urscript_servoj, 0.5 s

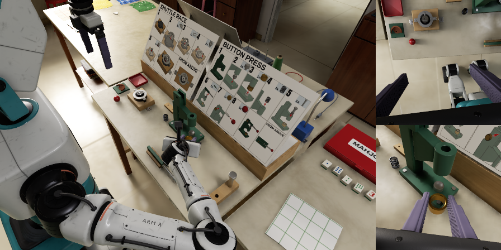R joints 81 57 -104 124 30 -40 61, 512 -117 64, 63 43 -65, 56 -83 0, 37. L joints -23 140 50 102 138 -93 45, 379 225 343, 0 0 -100, 0 -100 0, 128. Torso joints 304. Base. Camera 107 -556 833, 44 49 -75, 74 -67 0
servoj([1.4082, 1.0008, -1.8138, 2.1648, 0.5173, -0.6930, 1.0644]) # right
rq_move(181) # right
servoj([-0.3943, 2.4514, 0.8662, 1.7795, 2.4007, -1.6175, 0.7871]) # left
rq_move(0) # left
set_torso([0.304])
set_base([0.000, 0.000, 0.0000])

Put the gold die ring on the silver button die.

servoj([1.4217, 0.8513, -1.8077, 2.0079, 0.5606, -0.6769, 1.0653]) # right
rq_move(197) # right
servoj([-0.3969, 2.4470, 0.8633, 1.7904, 2.3962, -1.6082, 0.7905]) # left
set_torso([0.308])
set_base([0.000, 0.000, -0.0001])
